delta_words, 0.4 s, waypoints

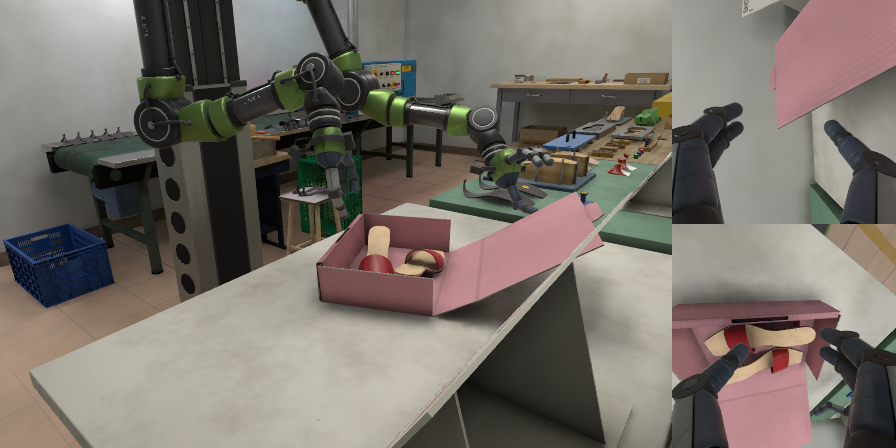R 10 265 877, 24 95 18, 18 -22 96, 78, tips 0 -48 146, 12 47 147, -12 47 146. L 397 261 901, 23 12 -97, -1 99 12, 90, tips 0 54 145, 12 -53 147, -12 -53 147. Base. Camera 1213, -1 34 94, 100 4 0

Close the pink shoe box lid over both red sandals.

R left 8 down 11 near 5 tipaway 2 cw 19 tipright 6 open 1t500500500i500501500m500500500 L down 4 near 11 open 1t500500500i500500500m500500500 B500500500
